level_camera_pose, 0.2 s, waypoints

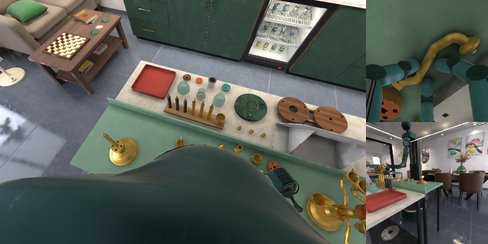R 420 825 70, 0 100 1, -99 0 16, 28, tips 0 -22 152, 20 11 152, -19 11 152. Base. Camera 1602, 0 89 46, 100 0 0
R605706268500600501401500516028t500500500i500500500m500500500 B500500500

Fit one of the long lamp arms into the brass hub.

R605706267500600501401500513029t500499500i501500500
